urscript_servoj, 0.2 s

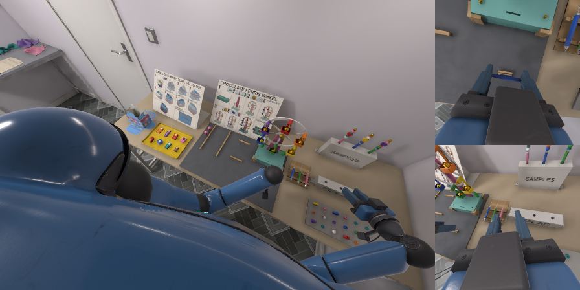R joints 47 -1 120 51 -88 -53, 480 -393 219, 80 28 -53, 33 -94 0, 33. L joints -44 10 97 -13 -92 40, 455 -75 72, 34 -1 -94, -3 -100 0, 63. Torso joints 710. Base. Camera 93 31 823, 49 24 -84, 44 -90 0
servoj([0.8245, -0.0114, 2.1025, 0.8931, -1.5440, -0.9245]) # right
rq_move(166) # right
servoj([-0.7654, 0.1811, 1.6895, -0.2281, -1.6113, 0.6993]) # left
rq_move(84) # left
set_torso([0.710])
set_base([0.000, 0.000, 0.0000])

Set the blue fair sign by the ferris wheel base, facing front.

servoj([0.8231, -0.0102, 2.1002, 0.8919, -1.5428, -0.9243]) # right
servoj([-0.6966, 0.2681, 1.5882, -0.2212, -1.5655, 0.6334]) # left
rq_move(106) # left
set_base([0.000, 0.000, -0.0001])
